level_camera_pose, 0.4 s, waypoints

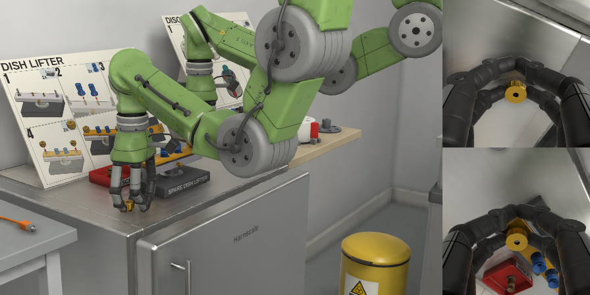R -46 333 1271, 0 100 0, 31 0 -95, 0, tips 18 -4 146, 18 7 146, -18 18 146, -18 -18 146. L -163 405 1052, 0 100 0, -30 0 -95, 0, tips 18 4 145, 18 -6 146, -18 -17 146, -18 17 146. Base. Camera 422, 0 27 96, 100 -1 0
R488583568500600500531500405000t500500500i500500500m500500500r500500500 L459601513500600500470500405000t500500500i500500500m500500500r500500500 B500500500

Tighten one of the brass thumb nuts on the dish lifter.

R489583567500600500510500400000t500509496i500487493m500487495r500514495 Lt500485492i500523487m500525489r500475489
